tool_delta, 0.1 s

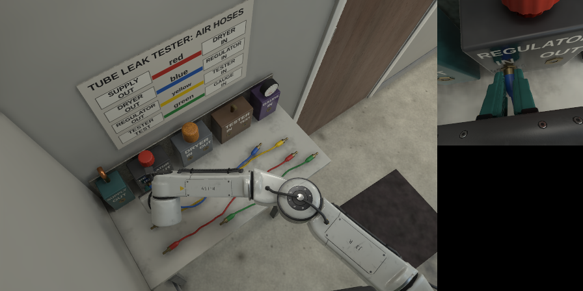R -222 980 335, -36 77 52, 82 0 57, 14. Camera 1041, -1 90 45, 100 1 0

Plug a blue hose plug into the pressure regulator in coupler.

R504500504500501500486
